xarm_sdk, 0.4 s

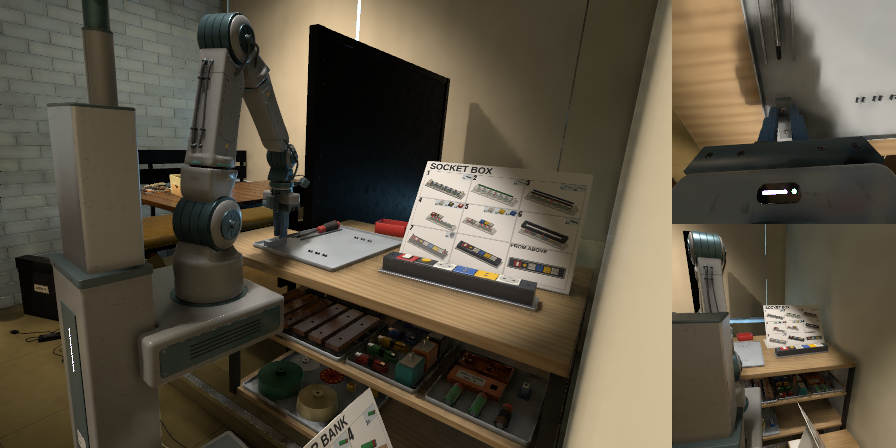R 362 115 37, 0 0 -100, 5 -100 0, 16. Base. Camera -367 -729 323, 74 64 -22, 66 -75 5
arm.set_servo_cartesian([362.0, 114.7, 37.0, 179.9, -0.2, 2.7])
arm.set_gripper_position(125)
base.move(0.0, 0.0, 0.0)

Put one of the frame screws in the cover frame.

arm.set_servo_cartesian([362.0, 114.4, 32.8, 179.9, -0.2, 2.7])
